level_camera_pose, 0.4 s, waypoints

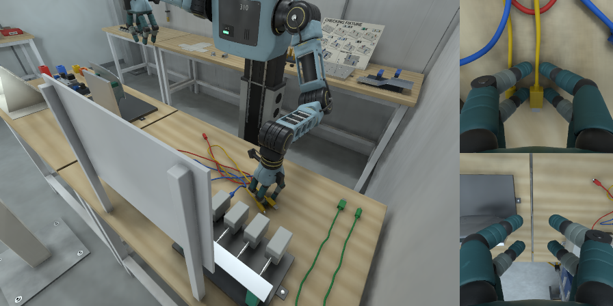R -302 212 896, 0 100 0, 80 0 -60, 29, tips 19 -23 131, 19 22 131, -19 23 131, -19 -23 131. L 121 545 458, 0 100 0, 82 0 57, 7, tips 18 10 131, 19 -12 131, -19 -16 131, -19 17 131. Base. Camera 1360, 1 64 77, 100 -2 0
R425553474500600500580500440029t500500500i500500500m500500500r500500500 L530636365500600500582500557007t500500500i500500500m500500500r500500500 B500500500

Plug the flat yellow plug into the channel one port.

Ri500501500 L530636365500600500582500557000t500482491i500527485m500529485r500469485
